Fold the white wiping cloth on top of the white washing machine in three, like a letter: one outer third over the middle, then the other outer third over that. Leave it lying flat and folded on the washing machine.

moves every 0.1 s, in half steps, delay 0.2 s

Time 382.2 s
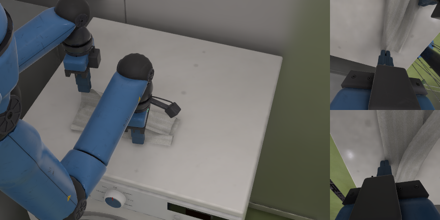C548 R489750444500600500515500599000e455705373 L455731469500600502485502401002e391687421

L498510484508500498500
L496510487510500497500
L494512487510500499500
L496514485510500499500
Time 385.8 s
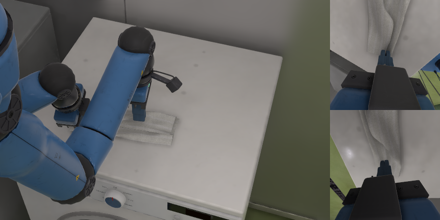C548 R489740455500600500515500599000e459702384 L452746456505594533486534407002e377701402

R500502523
hold
R501500504
hold
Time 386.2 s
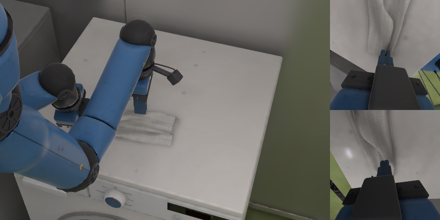C548 R490740461500600500515500599000e460699388 L452746456505594533486534407002e377701402

hold
R509500493 L500500500
R517500487 L500502500
R524500483 L500504500
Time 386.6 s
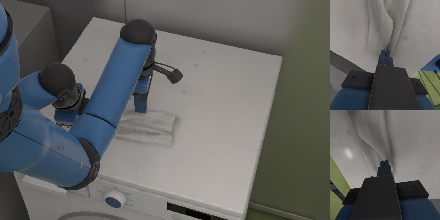C548 R490740461500600500515500599000e461699389 L452746456505594533486534407002e377701402

R526502482 L499504498
R528502480 L499504498498500501500
R528504480 L501506498
R525508478 L499508498498500501500
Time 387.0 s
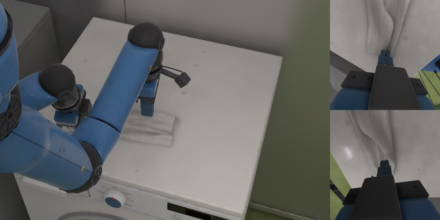C548 R496741457499600500515500599000e462700386 L451747455505594533486534407002e377701402

R525512478 L499508498
R521514479 L499508498498500501500
R516518483 L499508498
R512518490 L500506500498500501500
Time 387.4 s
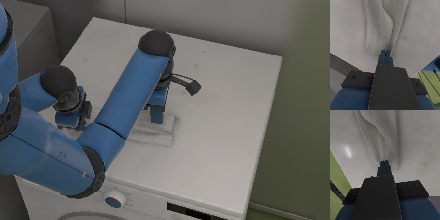C548 R501743453499600500515500599000e464701384 L452749455505595532486532406002e377701402

R507518496 L498506499
R501518498 L498508499
R499518498
R500516500 L499508498498500501500
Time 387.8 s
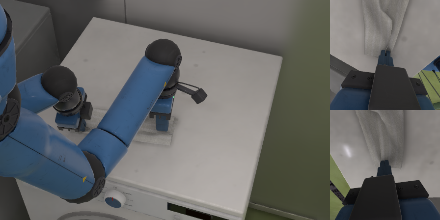C548 R503747451499600500515500599000e464701382 L452749455505595531486531406002e377700402

R502514499
hold
hold
hold
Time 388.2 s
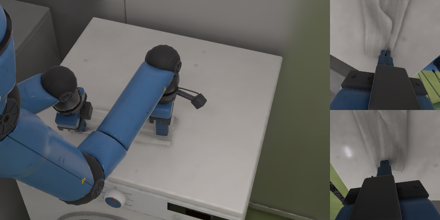C548 R503750450500600500515500599000e463701382 L452749455505595531486531406002e377700402

R504502501
R506502500
R510502499
R512502497
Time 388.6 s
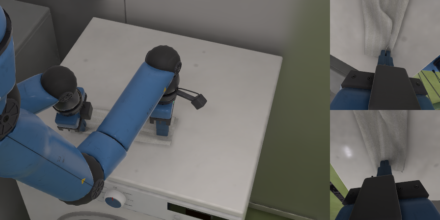C548 R504750450500600500515500599000e463701382 L452749455505595531486531406002e377700402

R512502497
R512502499
R514502498
R512502497
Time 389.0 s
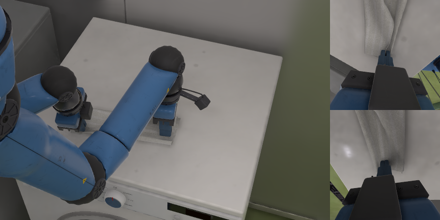C548 R506750450500600500515500599000e464701382 L452749455505595531486531406002e377700402

R510502497
R508502498
hold
hold
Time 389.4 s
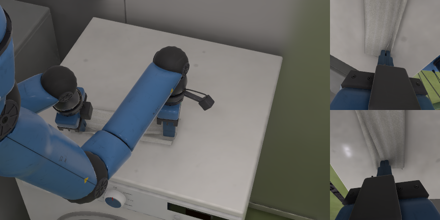C548 R508750450500600500515500599000e465701383 L452749455505595531486531406002e377700402

R502502501
hold
hold
L498506499494500502500
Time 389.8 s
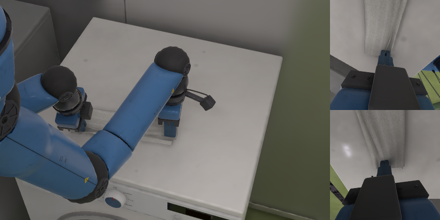C548 R508750449500600500515500599000e466701383 L452749455505595531486531406002e377700402

L498502499490500503500
L498498499486500502500
R502502499 L498494501484500502500
L500494500487500504500
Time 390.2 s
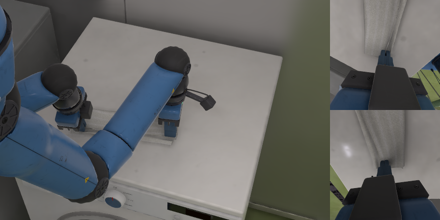C548 R508750449499600500515500599000e466701383 L452749455504596527485528405002e378700403

L500494500488500503516
L499494498492500500500
L499498498494500502500
L498498499492500502500
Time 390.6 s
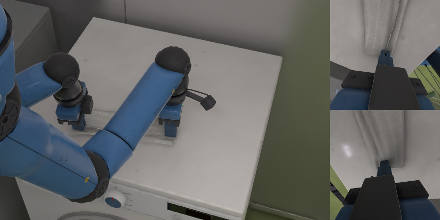C548 R509750449500600500515500599000e466701383 L451748455503599517485517403002e380698406

L499496498488500501500
L499496498488500501500
L499498498488500501500
L501498498490500503500
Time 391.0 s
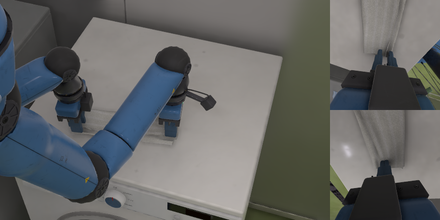C548 R509750449500600500515500599000e466701383 L451747454502600510485510402018e382697408

L502498499494500502500
hold
L500500500498500501500
hold
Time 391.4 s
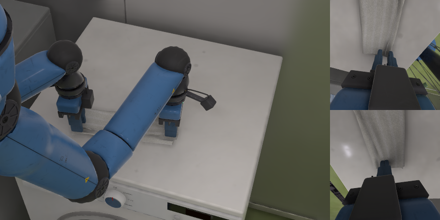C548 R509750449500600500515500599000e466701383 L451747454500600504485504401018e383696410

hold
R498496501 L500494500
R498488501 L500488500
R500482500 L500484500
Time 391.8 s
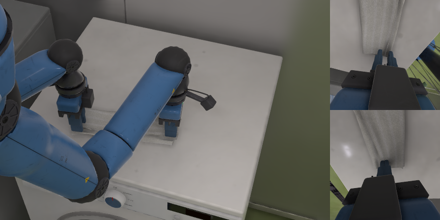C548 R509750449500600500515500599000e466701383 L451747454500600503485503401018e383696410

R500476500 L498482501502500499500
R500472500502500499500 L498480501
R500470500502500499509 L498478499502500499505
R502468499504500499500 L496474499504500499500
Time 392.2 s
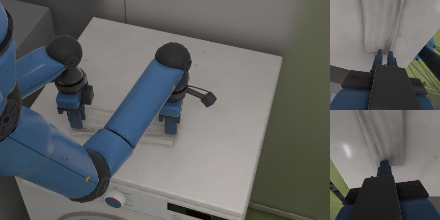C548 R509746449500600500515500599000e466700383 L451744454500600504485504401018e383696410

R506466498506500498533 L492474500504500499524
R513464494508500498500 L487472504504500501500
R521462492510500499540 L481470505506500500539
R525464493510500499539 L476472503506500498500
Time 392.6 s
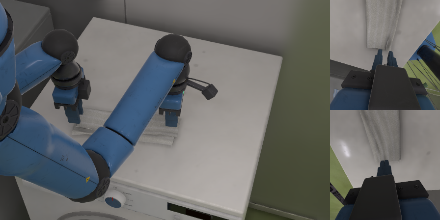C548 R509739449501600503515497599003e466700383 L450738454501600506485506401021e382696410

R527468494508500498540 L473474501504500499524
R529472494508500498526 L470476504504500501500
R529474494508500500525 L468476505504500501512
R531478491506500500500 L468480503
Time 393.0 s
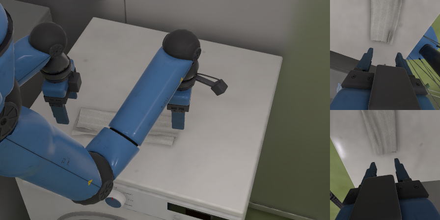C548 R514731448502599510515489598060e468700382 L445732455502599510485510402073e379698408

R533482491504500499509 L468482503502500499509
R531486491504500499500 L469486502
R526490495504500499500 L476490503502500499500
R516494498 L486496502
